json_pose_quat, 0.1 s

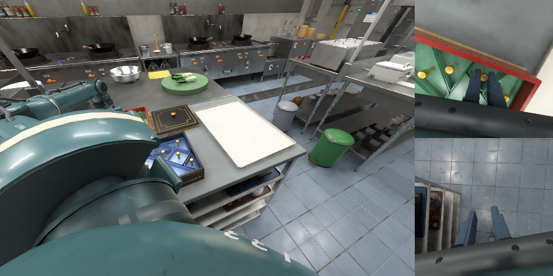R 477 -212 1018, 41 0 -91, 0 -100 0, 25. L 100 720 877, -1 -14 -99, -99 15 -1, 12. Base. Head 50 42. Camera 83 64 1309, 48 57 -67, 77 -64 0
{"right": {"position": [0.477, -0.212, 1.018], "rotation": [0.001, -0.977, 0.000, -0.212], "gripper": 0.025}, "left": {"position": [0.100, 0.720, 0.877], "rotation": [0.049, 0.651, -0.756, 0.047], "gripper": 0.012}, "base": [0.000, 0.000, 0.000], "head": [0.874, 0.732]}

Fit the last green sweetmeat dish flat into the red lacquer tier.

{"right": {"position": [0.476, -0.212, 1.018]}, "left": {"position": [0.100, 0.719, 0.876], "gripper": 0.025}}
